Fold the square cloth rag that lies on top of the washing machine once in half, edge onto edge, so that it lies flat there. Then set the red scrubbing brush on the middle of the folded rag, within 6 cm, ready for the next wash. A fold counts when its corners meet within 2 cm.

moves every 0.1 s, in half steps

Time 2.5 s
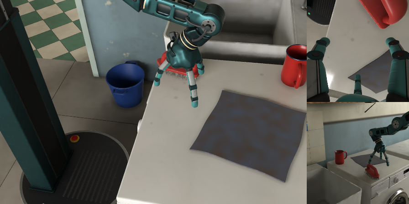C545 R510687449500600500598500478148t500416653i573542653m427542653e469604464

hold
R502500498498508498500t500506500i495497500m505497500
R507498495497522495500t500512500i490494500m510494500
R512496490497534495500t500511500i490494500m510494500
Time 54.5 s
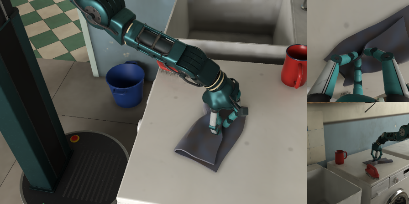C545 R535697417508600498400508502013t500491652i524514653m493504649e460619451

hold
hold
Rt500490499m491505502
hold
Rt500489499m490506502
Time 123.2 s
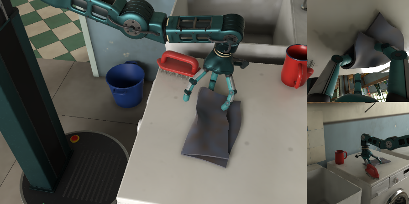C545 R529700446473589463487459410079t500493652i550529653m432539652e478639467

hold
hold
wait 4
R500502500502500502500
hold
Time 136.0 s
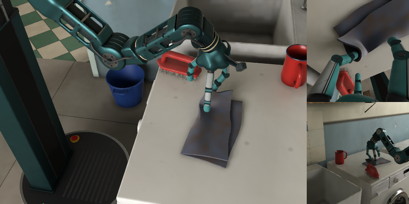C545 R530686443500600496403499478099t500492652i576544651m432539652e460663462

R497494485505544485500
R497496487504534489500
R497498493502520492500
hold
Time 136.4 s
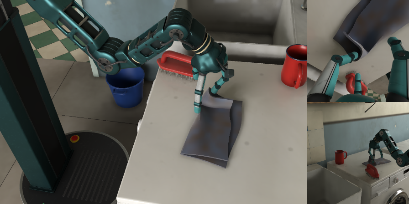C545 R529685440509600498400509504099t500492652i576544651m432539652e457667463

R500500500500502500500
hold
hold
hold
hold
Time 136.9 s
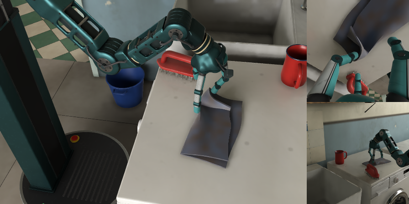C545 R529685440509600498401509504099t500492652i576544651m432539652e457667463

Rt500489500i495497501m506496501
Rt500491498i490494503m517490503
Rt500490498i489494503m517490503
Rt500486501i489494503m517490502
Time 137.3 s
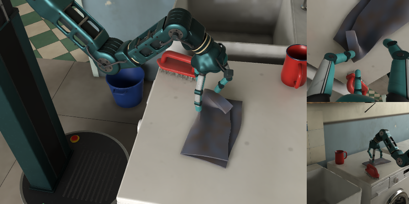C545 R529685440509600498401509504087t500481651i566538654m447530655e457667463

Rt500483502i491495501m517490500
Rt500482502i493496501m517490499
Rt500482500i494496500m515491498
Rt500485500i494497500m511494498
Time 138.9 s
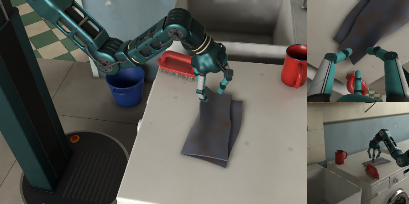C545 R529685440509600498401509504067t500477656i529517653m441534653e457667463

Rt500518496m494503499
hold
hold
hold
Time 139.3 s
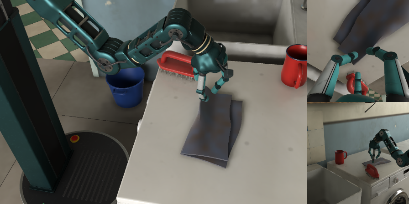C545 R529685440509600498401509504059t500492653i529516652m437536653e457667463

R502502509498484508500
R503504515497466516500
R504502519494456517500
R504504521494452519500
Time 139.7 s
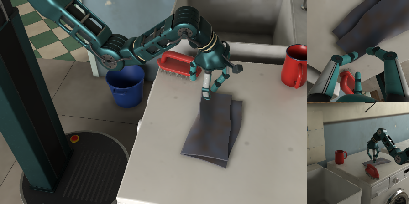C545 R530686443499600496402498479059t500492652i529516652m437536653e460664463

R503502523496452522500
R503502523496452522500
R503504523496452522500
R503504523496450522500
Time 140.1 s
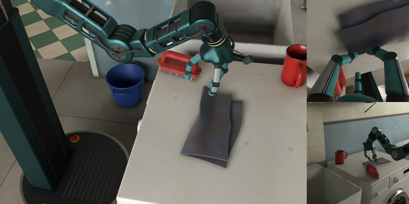C545 R530687448485598489418482446059t500492652i529516652m437536653e467657464

R502504521496452522500
R502506521496452522500
R502508521494452519500
R501512523492454519500
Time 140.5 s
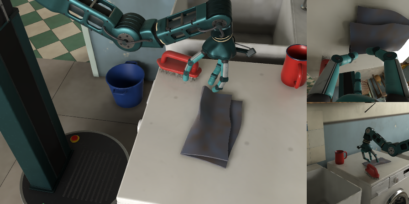C545 R530688452476595478446468422059t500492652i529516652m437536653e473649467

R498532528486460518500
R497552532479466512500
R495552523481478502500
R496538511486490497500
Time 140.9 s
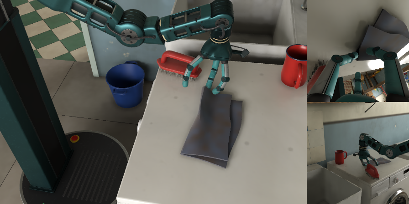C545 R529698457476589461466455418059t500492652i529516652m437536653e473651475

R498522502493496496500
R498510498496498497500
R498504491496498497500
R497500487496496497500
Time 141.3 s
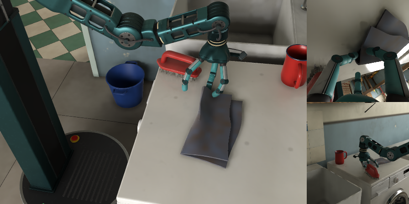C545 R529700456479588457467452419059t500492652i529516652m437536653e471654476

R497498483498494500500
R498496481498494500500
R500496482498494498500
R501496484500494500500
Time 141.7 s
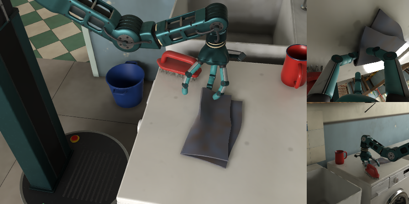C545 R529699452482588455470452418059t500492652i529516652m437536653e470655475

R505498485502494500500
R511498488504492501500
R514498491506492501500
R518498492506494501500
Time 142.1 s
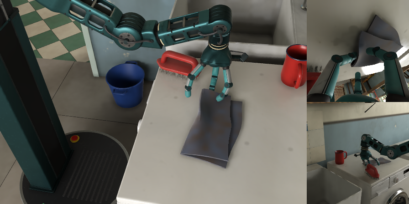C545 R531699450484589457475454415059t500492652i529516652m437536653e472652473

R518500493506494501500
R515500495504494501500
R509500496502496500500
R504500499
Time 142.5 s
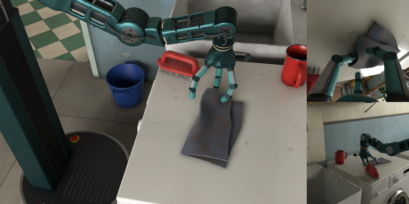C545 R534699449484590459478456413059t500492652i529516652m437536653e475647471

hold
hold
R498500491500496500500
R497500483500492500500
R498500481500490500500
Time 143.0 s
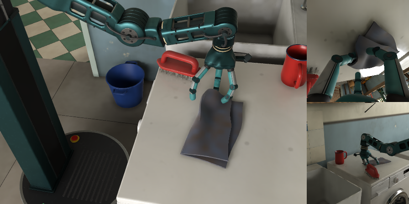C545 R534699447486590458481456412059t500492652i529516652m437536653e475647470

R498500481500490500500
hold
hold
hold
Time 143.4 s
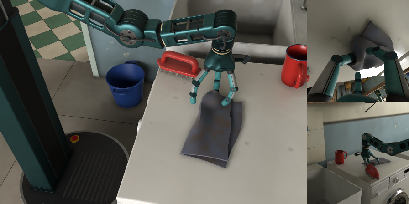C545 R534699445488590458484456412059t500492652i529516652m437536653e474648469

R502500509500504500500
R503500517500508500500
R500500520500510500500
R496500520500510500500
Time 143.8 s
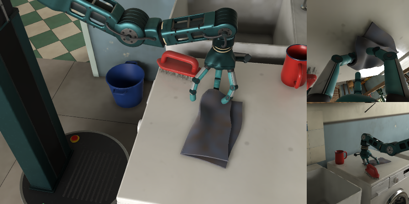C545 R534699448485590458480456412059t500492652i529516652m437536653e475648470

R490500516498510500500
R487500514496508499500
R485500513494506499500
R487500516496506499500
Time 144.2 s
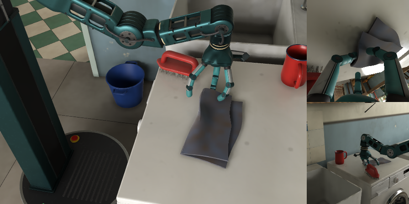C545 R531699451483589457475454415059t500492652i529516652m437536653e473652473

R489500516496506499500
R490500516496506501500
R494502519498506502500
R498500518500504500500
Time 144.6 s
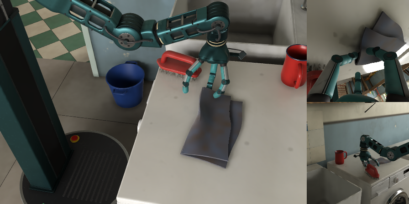C545 R529699455481588456471452417059t500492652i529516652m437536653e471654475

R500500512
hold
R500500500
hold
R502498500500502500500
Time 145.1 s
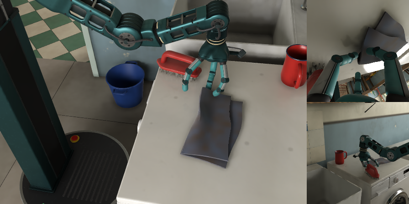C545 R529699456481588456470452417059t500492652i529516652m437536653e471655476

R503488505503506496500
R507476508506510493500
R507460497512518492500
R505450485518526493500
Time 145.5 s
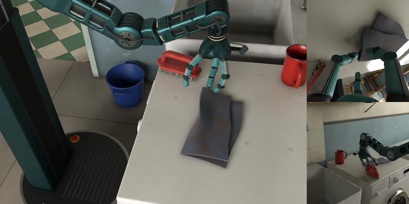C545 R530694457481590461462457418059t500492652i529516652m437536653e472653475

R501462476518538492500
R497482473513548488500
R495494473507552485500
R494496472505552485500
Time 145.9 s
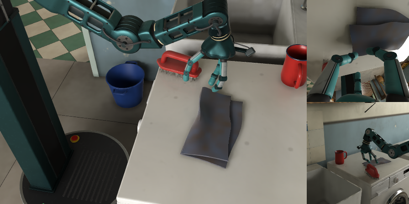C545 R530689452480595477434470432059t500492652i529516652m437536653e471653468

R492498468507552485500
R493498466507552485500
R492498468507552487500
R492496468505552487500
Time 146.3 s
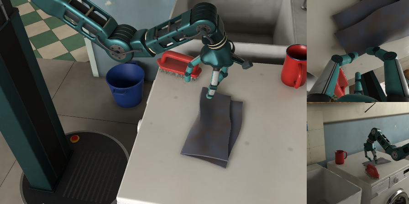C545 R529688445483598490410481462059t500492652i529516652m437536653e466657464

R492498468505552485500
R492498470505550485500
R493498474504544489500
R496498481504534491500
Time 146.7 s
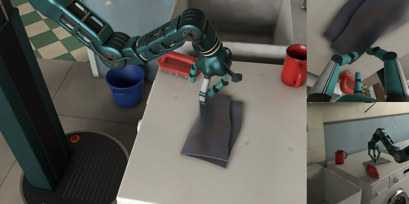C545 R527688439492600499400492497059t500492652i529516652m437536653e462661461

R498500489503520495500
R499500496500508498500
hold
R500500500
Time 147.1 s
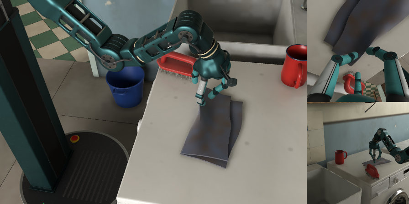C545 R527688438494600501400494506059t500492652i529516652m437536653e460662461

hold
hold
Rt500491498i512507500m514492501
Rm517490502
Rt500490499i512507500m517490502
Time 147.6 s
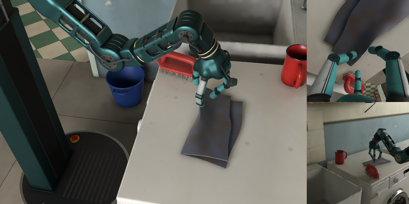C545 R527688438494600501400494506062t500486651i536521653m447531654e461662461

Rt500485502i507504500m517490500
Rt500483502m515491499
Rt500483501m511493498
Rt500483500m506496498
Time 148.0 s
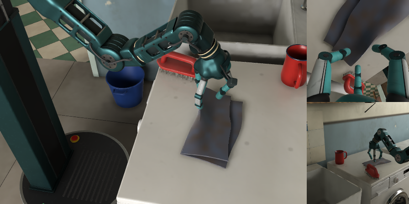C545 R527688438494600501400494506065t500467653i543525653m465520654e461662461

Rt500487500
hold
hold
hold
Rt500499500
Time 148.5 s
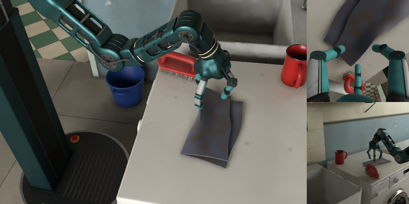C545 R527688438494600501400494506072t500454653i543525653m468519652e461662461

hold
R498506502500500508500
R496514501501500515500
R495518503502500519500
R493520503502500519500
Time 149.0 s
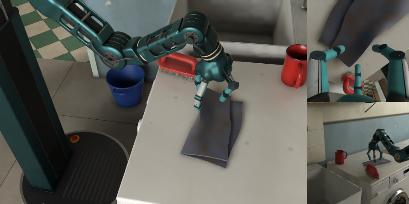C545 R526690438485599502401485506072t500454652i543525653m468519652e463660461

R495518503503500517500
R496518501501500515500
R500516500
R504516499500500500500
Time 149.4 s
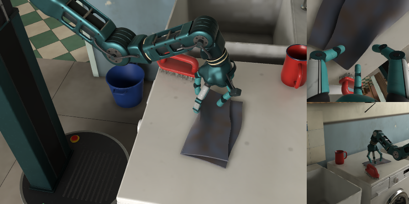C545 R525694438475597503403475506072t500454652i543525653m468519652e465657461

R511512498499500496500
R515506495499500494500
R518502493500500490500
R516502493498500489500
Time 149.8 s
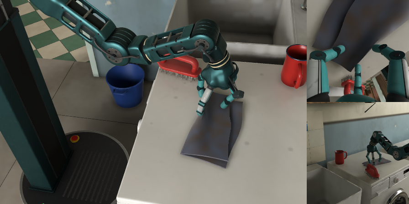C545 R528696437479598502402479506072t500454652i543525653m468519652e465657460

hold
hold
R502500500500500498500
hold
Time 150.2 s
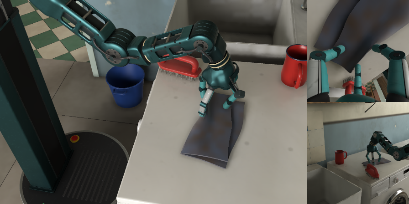C545 R529696437482598502402482506072t500454652i543525653m468519652e465658461

hold
R493488503t500499500i498499500m491505500
R487474505500498500500t500493500i503502500m486508500
R494464507501488496500t500488500i508505500m483510500
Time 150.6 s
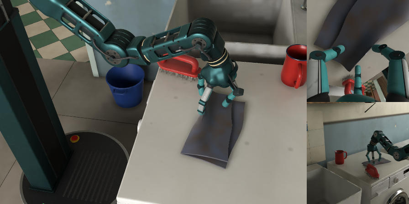C545 R528693438483599502402483505078t500452653i543525653m461522652e464658461

R507462508501478494500t500484500i513508500m483510500
R518466512501474494500t500483500i515509500m483510500
R525476515501474494500t500484500i515509500m484509500
R532486521504474493500t500487500
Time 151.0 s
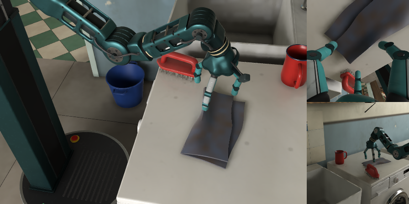C545 R531686440487599500402487488121t500431653i560534653m440534653e466656460

R536494524504474493500t500493500
R536498526502474492500
R536498524502476492500t500501500
R538500524502476492500
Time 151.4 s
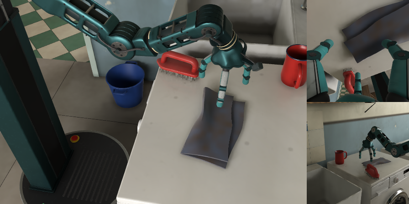C545 R539686445493600499405493469133t500425653i565537653m435537653e469652461

R539500527502476492500
R537502526502476492500
R536502524502476492500
R530512521501478494500
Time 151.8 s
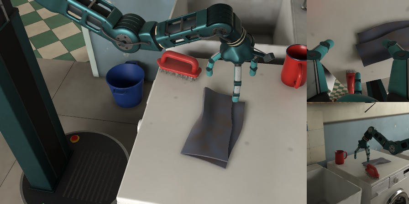C545 R548686451498600500412498452133t500425653i565537653m435537653e473646462

R525522515501482494500
R514536509501486496500
R505540503501492496500
R500538500500494498500
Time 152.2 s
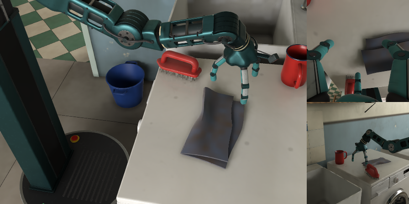C545 R551693453501600500418501443133t500425653i565537653m435537653e474645463

R498530498
R500518498500498498500
R500508500
R500502500
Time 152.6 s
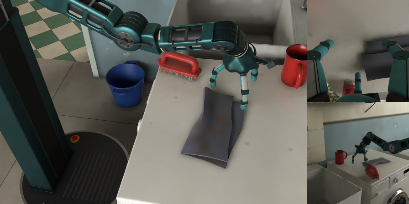C545 R551697453501600500419501441133t500425653i565537653m435537653e474646463

hold
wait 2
R499504496500500502500
R498508489499500504500
R497510487499500504500
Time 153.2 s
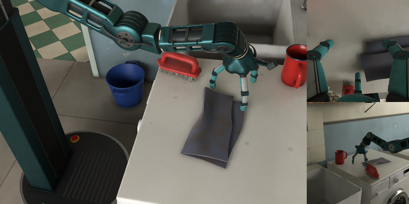C545 R551698452500600500419500441133t500425653i565537653m435537653e474645462

R497510487499500504500
R496508489
R498506491
R499506494
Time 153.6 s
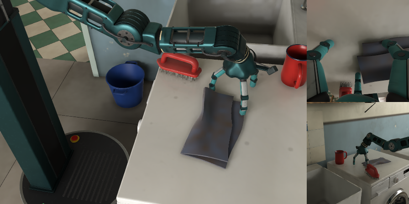C545 R550700450498600500419498441133t500425653i565537653m435537653e475643461

R499504496
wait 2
Ri500500499
hold
Rm506496500
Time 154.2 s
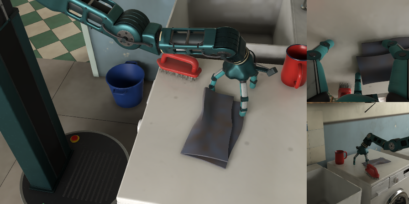C545 R550701449498600500419498441133t500425653i565537652m435537653e475643461

Rm517490503
Rm517490503
Rm517490501
Rm513492500
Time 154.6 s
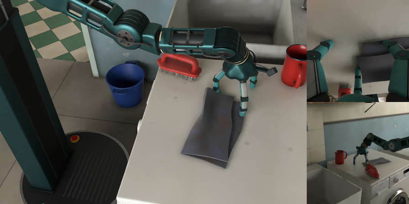C545 R550701449498600500419498441118t500426653i565537652m455526655e475643461

Rm510494499
Rm508496498
hold
hold
Rm501499499
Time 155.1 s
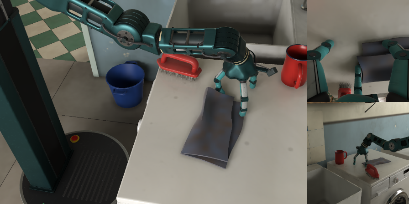C545 R550701449498600500419498441110t500426653i565537652m465520653e475643461

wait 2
Ri492495501m510494500
hold
Ri493496500m510494500
hold
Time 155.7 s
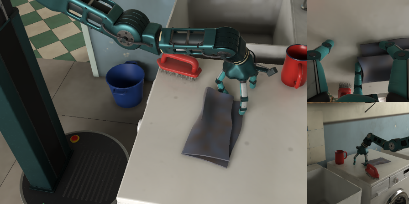C545 R550700449498600500419498441097t500425653i558533652m475515653e475643461

Ri498499500
hold
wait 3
R500500498502500498500
R500498498507500497500
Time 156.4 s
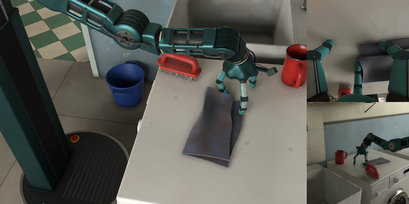C545 R550700449499600500419499441096t500425653i557533652m476514653e474643460

hold
hold
hold
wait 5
Ri493496500
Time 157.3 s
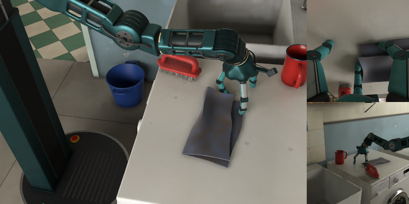C545 R550700449500600502419501441095t500425653i557533652m476514653e474643460

hold
hold
hold
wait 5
Rm508495501
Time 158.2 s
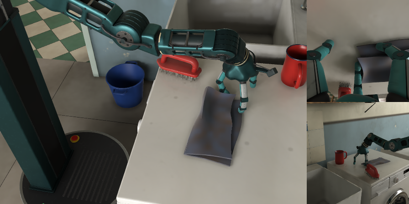C545 R550700449500600502419501441091t500425653i552530652m477514653e474643460

hold
Rm509495500
Rm505497499
hold
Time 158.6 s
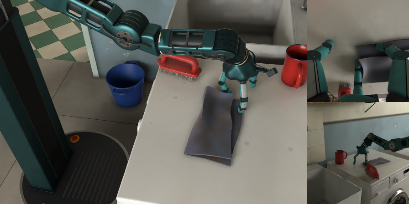C545 R550700449500600502419501441084t500425653i552530652m486508653e474643460

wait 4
R500498502
R501494506
R503494513
R505492517
